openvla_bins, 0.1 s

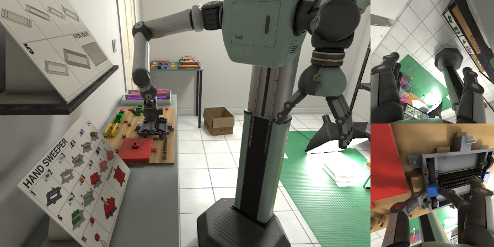R -167 27 1253, -1 73 69, -3 -69 72, 20, tips 0 -19 145, 23 80 145, 0 20 146, -23 78 145. L 295 11 570, 0 91 41, -72 -29 63, 126, tips 0 76 145, 23 -74 147, 0 -74 147, -23 -74 147. Base. Camera 1400, 0 -91 -41

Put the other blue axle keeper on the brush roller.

128 128 128 128 128 128 12 128 125 129 128 128 128 128 131 129 128 128 128 128 128 128 128 128 128 255 128 128 128 128 128 128 128 128 128 128 128 128 128 128 128
